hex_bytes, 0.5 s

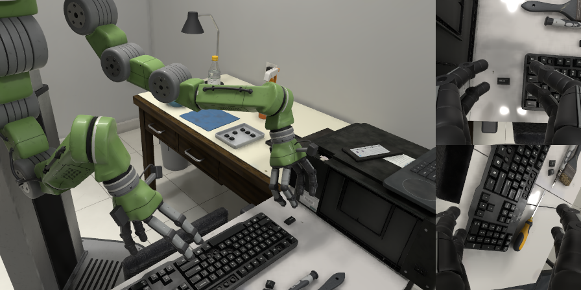R -85 504 469, 43 90 -6, 81 -41 -41, 126, tips 18 -74 147, 18 74 147, -18 74 147, -18 -74 147. L 226 526 665, 30 89 -35, -75 0 -66, 56, tips 18 36 146, 18 -35 147, -18 -36 147, -18 36 147. Camera 1381, 2 50 87, 100 -4 0

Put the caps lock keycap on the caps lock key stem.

7F17DD85A8008008000008008008008008008008008008008008008007DB7FF8528008008008F0800800800800800800800800800800800800
